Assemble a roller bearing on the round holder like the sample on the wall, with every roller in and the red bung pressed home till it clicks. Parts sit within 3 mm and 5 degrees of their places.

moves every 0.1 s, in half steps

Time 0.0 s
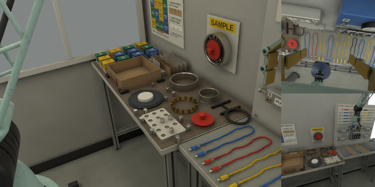C529 R591588385500600500541500409176e503430356

hold
R500490500
R500474500
R500444500
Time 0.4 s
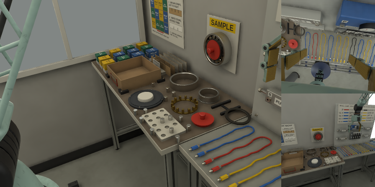C529 R591584385500600500541500409176e501430356

R500416500502500500497
R495410513502498500500
R490424534502494500494
R483466562500490500500
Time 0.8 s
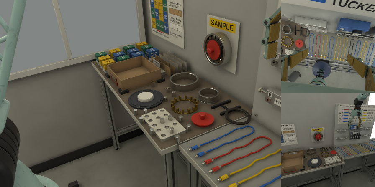C529 R590569388501600502542501409167e492424354

R478512583500486498494
R474544597502484499500
R471552600503484497494
R470550598505484497500
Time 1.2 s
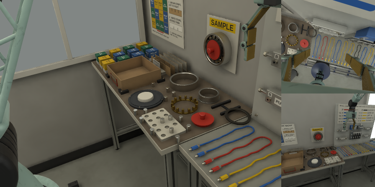C529 R584574406502600501552500414155e492426363

R470548598505484497494
R474550599505484495500
R472550598507484496494
R470548598507484496500
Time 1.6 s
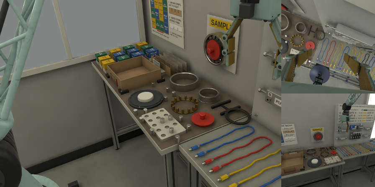C529 R578585427505600503561500421142e493430375

R470548596507484498494
R469550600507484498500
R472550598507484496494
R472550596507484496500
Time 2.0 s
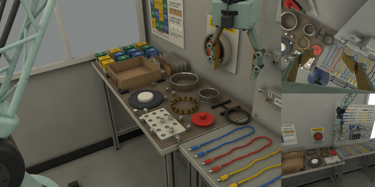C529 R571596450507600506571499430130e494435387

R472548598507484496494
R472550598507484498500
R471548600507484498494
R474550597507484496500
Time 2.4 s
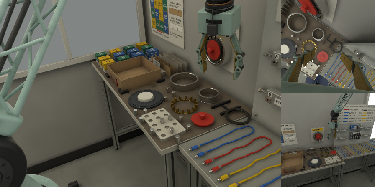C529 R564606471508599509579499438117e495442401

R474554597507484496495
R479560594507484496500
R485568587507486496500
R497578580507490498500
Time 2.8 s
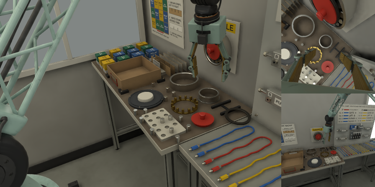C529 R560620490509599512585499447112e496452415

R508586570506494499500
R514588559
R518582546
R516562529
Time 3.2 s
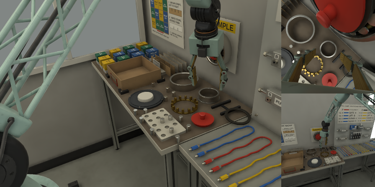C529 R562635500508599513586499449112e502467427

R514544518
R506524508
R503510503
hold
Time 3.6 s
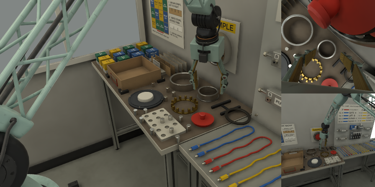C529 R564642503509599514586500449112e505472430

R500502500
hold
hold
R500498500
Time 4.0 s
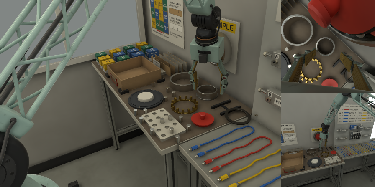C529 R564642503509599515586500449112e505471430

R501490504500502498500
R500486510502506499500
R494488523507514496500
R493498535510520494500
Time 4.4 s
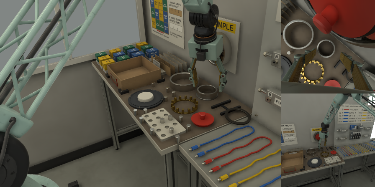C529 R564640505511598517583500444112e503470430

R494506532507516496500
R498510518503508497500
R501510506
R498506501
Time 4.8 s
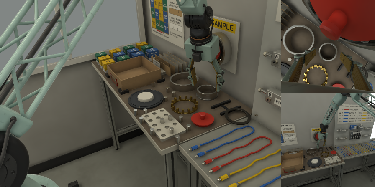C529 R563641510515597518578500438112e501471433

hold
hold
hold
hold
R503516503
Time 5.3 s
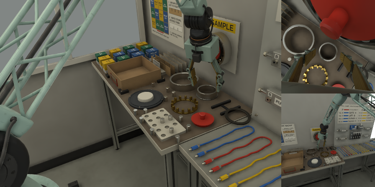C529 R563642510515597519578500438112e501471433

R507532506
R506540508
R505530505
R501516502
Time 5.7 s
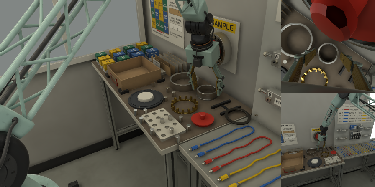C529 R564648511515597518578500438112e504477435

hold
hold
R500500500502500500472
hold
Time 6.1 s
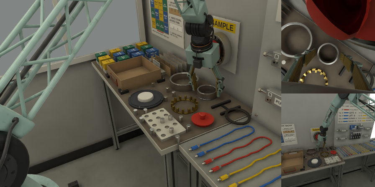C529 R564649511515597519578500438112e504477436

R500500500500500500500
hold
hold
hold
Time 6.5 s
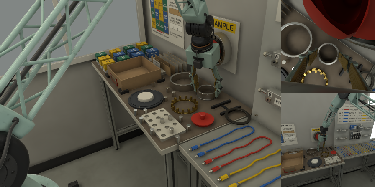C529 R564649511515597519578500438093e504477436

hold
hold
R502482500
R498464501
R477438501500498498500
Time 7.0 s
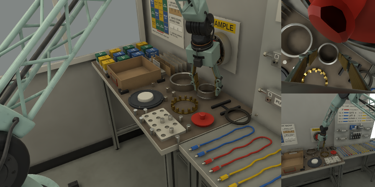C529 R564646511515597519578500438093e503475435

R452428501500494498500
R421448503498492500500
R398478506498488501500
R389500508498486501500
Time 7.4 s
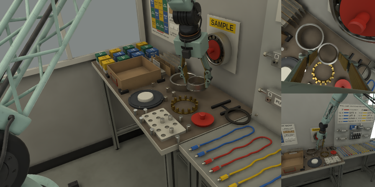C529 R549637512515597520582499443093e492464433

R387498505500486502500
R388496503499488504500
R390498504497486503500
R388496503497486503500
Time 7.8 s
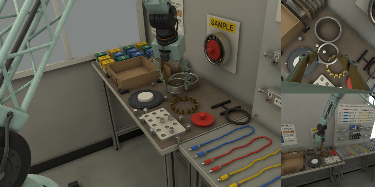C529 R528637512514597522587499450093e480459435

R387498505499486504500
R387498505500486502500
R392498504500486502500
R403506503499488504500
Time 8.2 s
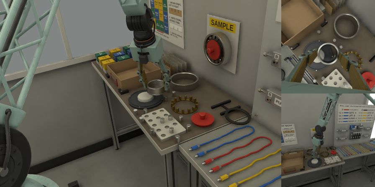C529 R504637513512597523591499459093e467455437

R423514504499490504500
R454520503
R481522502
R498516500
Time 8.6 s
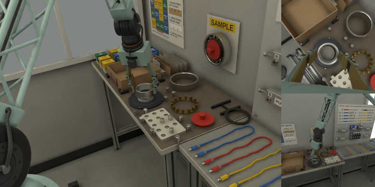C529 R490641513510597523593499464093e462456440

R500506498500500502500
hold
hold
hold
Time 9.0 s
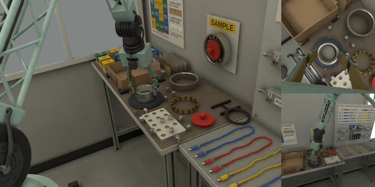C529 R490642513509597522593500464093e463457441

R498504501
R496510501
R496516499
R499514498
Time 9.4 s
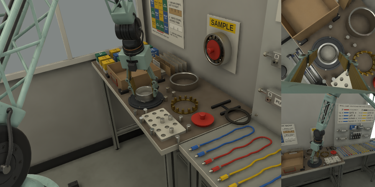C529 R490645513509597523593500464093e463459443

R500512498
R500506500
R500500500
hold
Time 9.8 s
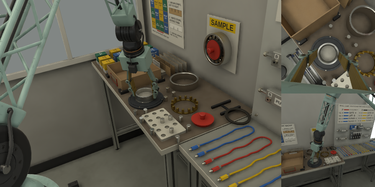C529 R490647513509597523593500464093e463460444

hold
R500502500500500500513
hold
hold
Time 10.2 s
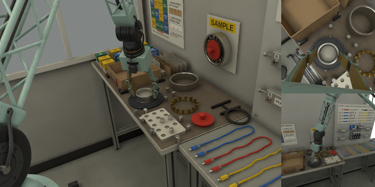C529 R490647513508597523593500464095e463460444

hold
hold
hold
hold
hold
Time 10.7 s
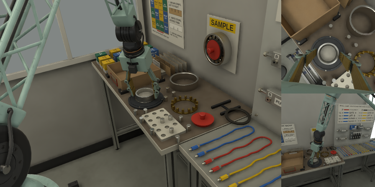C529 R490647513509597523593500464106e463460444

R500484500
R500466498
R505438497
R514426493498500501508
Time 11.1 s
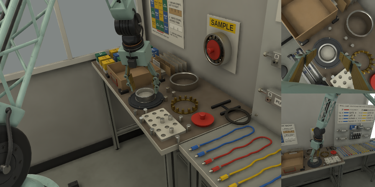C529 R490640513509597523593500464106e462455440

R545446476491504502500
R577480461487506503515
R595506455484506506500
R596508451484508506512
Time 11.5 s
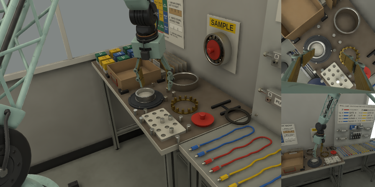C529 R504633506507599515592500461121e469453433

R596506453486508505500
R596508453486506505508
R596510451486506507500
R589518454486508505500
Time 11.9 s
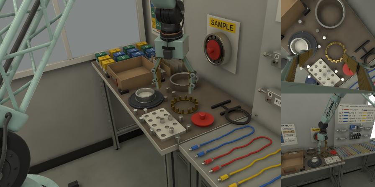C529 R527635495501600504590501456137e484457431

R568534467489506503500
R540550481
R520550493497502497500
R505534495
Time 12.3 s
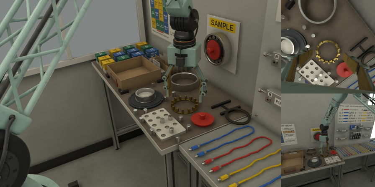C529 R535644492498600500589501454137e494466433

R498514500
R498508500
hold
hold
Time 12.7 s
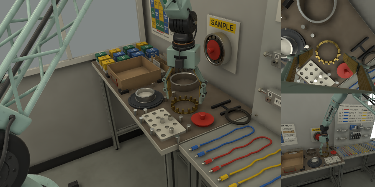C529 R535646492500600500589500454137e494467434

R498514501
R496526501
R498532500
R500524500
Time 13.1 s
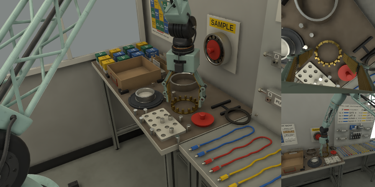C529 R534651492500600500589500454137e495469436

R500512500
hold
R500500500
R502500500500500500476
